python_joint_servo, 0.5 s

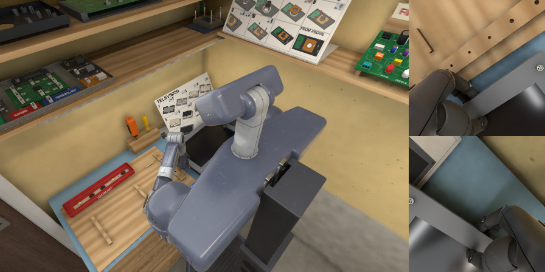R joints 60 54 -46 48 43 -97 59, 462 -481 863, -6 73 -69, 2 -69 -73, 5, tips 17 39 123, 24 61 125, 7 59 125, -10 43 56, -22 42 51. L joints -15 42 -43 67 33 -93 148, 445 -139 858, 2 -71 -71, 5 -71 71, 7, tips 14 -35 124, 22 -58 125, 5 -57 124, -10 -44 56, -22 -42 51. Torso joints 635. Base. Camera -152 334 1828, 49 -50 -72, -72 -70 -1
right.servo_j([1.055, 0.939, -0.796, 0.840, 0.748, -1.701, 1.034])
right.gripper.move(0.005)
right.move_thumb(0.017, 0.039, 0.123)
right.move_index(0.024, 0.061, 0.125)
right.move_middle(0.007, 0.059, 0.125)
right.move_ring(-0.010, 0.043, 0.056)
right.move_little(-0.022, 0.042, 0.051)
left.servo_j([-0.263, 0.730, -0.756, 1.173, 0.572, -1.619, 2.591])
left.gripper.move(0.007)
left.move_thumb(0.014, -0.035, 0.124)
left.move_index(0.022, -0.058, 0.125)
left.move_middle(0.005, -0.057, 0.124)
left.move_ring(-0.010, -0.044, 0.056)
left.move_little(-0.022, -0.042, 0.051)
torso.move(0.635)
base.move(0.000, 0.000, 0.000)

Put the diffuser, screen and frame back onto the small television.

right.servo_j([1.039, 0.947, -0.801, 0.812, 0.742, -1.702, 1.036])
right.gripper.move(0.000)
right.move_thumb(0.018, 0.056, 0.116)
right.move_index(0.022, 0.048, 0.121)
right.move_middle(0.006, 0.045, 0.117)
right.move_little(-0.021, 0.042, 0.051)
left.servo_j([-0.277, 0.746, -0.752, 1.141, 0.588, -1.634, 2.583])
left.gripper.move(0.000)
left.move_thumb(0.018, -0.056, 0.116)
left.move_index(0.021, -0.043, 0.119)
left.move_middle(0.005, -0.046, 0.118)
left.move_ring(-0.010, -0.044, 0.055)
left.move_little(-0.022, -0.041, 0.051)
